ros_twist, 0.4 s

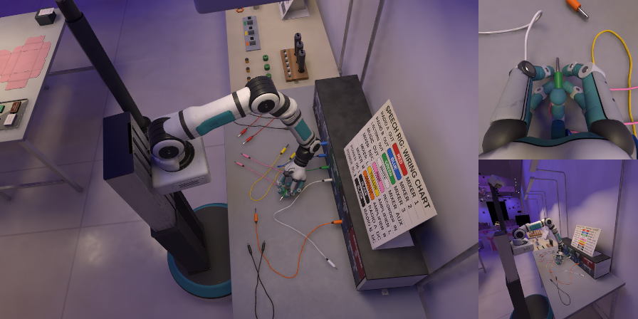R 455 -89 874, -55 -39 -74, 14 83 -55, 25, tips 0 -25 147, 24 -8 147, 7 14 146, 12 -17 93, -14 -1 145. Base. Camera 263 -729 2225, 2 54 -84, 96 -23 -13

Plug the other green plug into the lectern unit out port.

twist: {linear: {x: 0.004, y: 0.000, z: 0.080}, angular: {x: 0.00, y: 0.00, z: 0.21}}
gripper: {position: 0.010}
thumb: {thumb_x: 0.000, thumb_y: 0.000, thumb_z: 0.000}
index: {index_x: 0.000, index_y: 0.000, index_z: 0.000}
middle: {middle_x: -0.009, middle_y: -0.007, middle_z: -0.006}
ring: {ring_x: 0.000, ring_y: 0.000, ring_z: 0.000}
little: {little_x: 0.007, little_y: 0.004, little_z: -0.003}
cmd_vel: {linear: {x: 0.000, y: 0.000}, angular: {z: 0.000}}
